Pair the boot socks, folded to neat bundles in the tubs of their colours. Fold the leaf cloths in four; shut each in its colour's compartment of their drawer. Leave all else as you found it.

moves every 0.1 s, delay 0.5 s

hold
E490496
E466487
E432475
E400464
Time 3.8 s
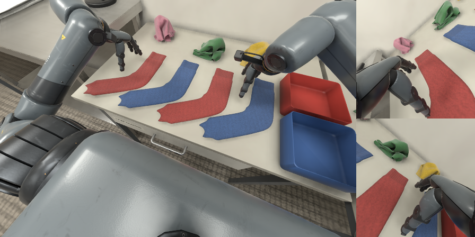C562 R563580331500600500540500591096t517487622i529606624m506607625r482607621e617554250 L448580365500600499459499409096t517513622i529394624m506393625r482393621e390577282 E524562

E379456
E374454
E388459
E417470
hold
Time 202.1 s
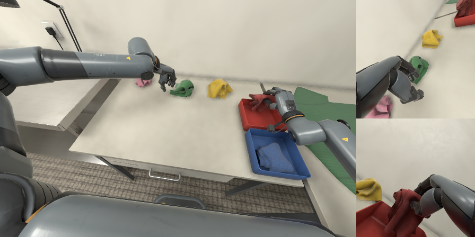C552 R606596355501558581500419558007t519541620i525564625m506564626r487557622e618583216 L486591373499600499438499422034t517478624i526428625m506428625r485427621e401528299 E506552

L501500500
hold
R501502499
R500505499 L499500500
R500507498500500501500
R500507496
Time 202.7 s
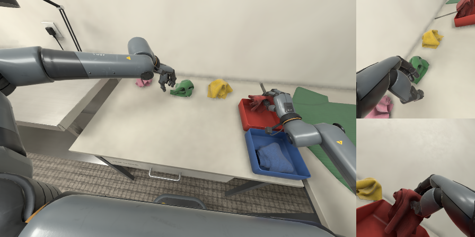C552 R606598355501557582500418557007t519541620i525564625m506564626r487557622e616585215 L486591373499600499438499422034t517478624i526428625m506428625r485427621e401528299 E506552

R500506493
R499504490
R499503488
R499503488498500500500
R500503488496500500500
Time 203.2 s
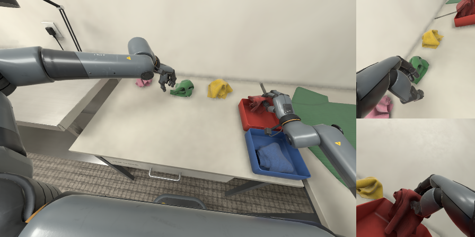C552 R606600355501557582500418557007t519541620i525564625m506564626r487557622e616585215 L486591373499600499438499422034t517478624i526428625m506428625r485427621e401528299 E506552

R500502488495500500500
R500502489494500500500
R500503490493500500500
R500503491492500500500
R499503493491500500500
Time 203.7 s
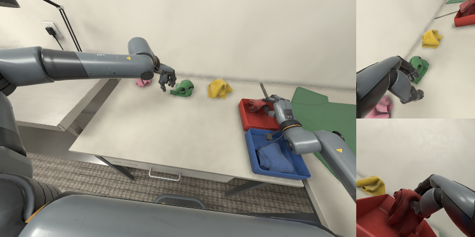C552 R606602350501558581501419558007t519541620i525564625m506564626r487557622e615585210 L486591373499600499438499422034t517478624i526428625m506428625r485427621e401528299 E506552

R499503495491500500500
R500503496491500500500
R500503496491499500500
R500503497492499500500
R500503499493500500500t503527487
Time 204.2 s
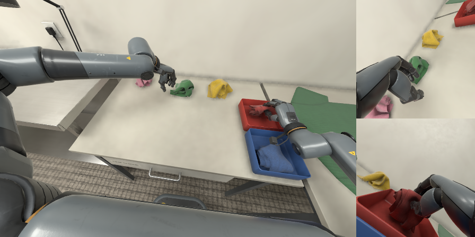C552 R606604344501567574501426567007t519541620i525564625m506564626r487557622e618577206 L486591373499600499438499422034t517478624i526428625m506428625r485427621e401528299 E506552

R500502500495500500500
R500501500497500500500
Rt503528486m500485494r500498499
hold
Ri498476491
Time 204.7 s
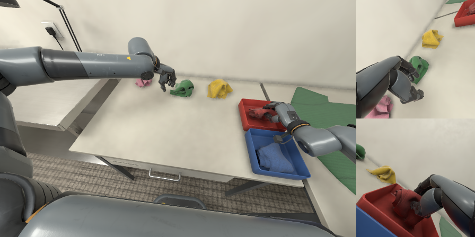C552 R606606341501579562501438579007t519540621i525564625m506564625r487557622e623564208 L486591373499600499438499422034t517478624i526428625m506428625r485427621e401528299 E506552

hold
Ri498476490r500498500
Rt503529485i498476490m500485494
R500500499499500500500
R500502498495500500500r500498499
R500503497493500500500
R500503498492500500500m500485493r500498499
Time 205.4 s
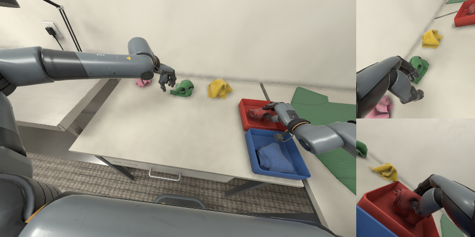C552 R606607341501582558501442582007t519540621i525563626m506563626r487556621e625561210 L486591373499600499438499422034t517478624i526428625m506428625r485427621e401528299 E506552

R499504498492500499500
R499503498492500499500i498476490
R500503497494500500500
hold
hold
hold
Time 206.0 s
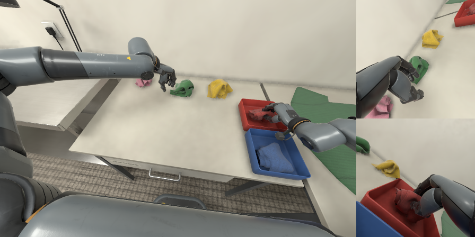C552 R606608340501587550501450587007t519540621i525563625m506563626r487555621e626553213 L486591373499600499438499422034t517478624i526428625m506428625r485427621e401528299 E506552

hold
Rt502527487i498478491m500486494
R499499500t500514495i499486495m500491496r500502500
Rt499497501i500497499m500498499r499507500
R500499500t498492502i500500499m500500499r499507500
R500499500t499493501i500501499r499506500
